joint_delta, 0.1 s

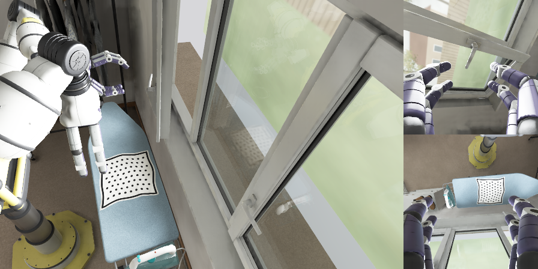R joints 160 22 -119 70 -32 115 134, 516 -244 1537, 0 0 -100, 0 100 0, 202, tips 29 -117 235, 29 116 235, -29 116 235, -29 -116 235. L joints 149 46 -105 132 -115 80 -73, 658 242 1424, 96 2 -29, -27 -28 -92, 105, tips 29 65 234, 29 -66 234, -29 -66 234, -29 65 234. Torso joints 580. Camera 617 -853 2259, 30 59 -75, 94 -30 14

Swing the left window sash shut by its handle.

R500498500497500502499500 L480542470532394441468483t500491499i500514499m500514499r500486499 T499
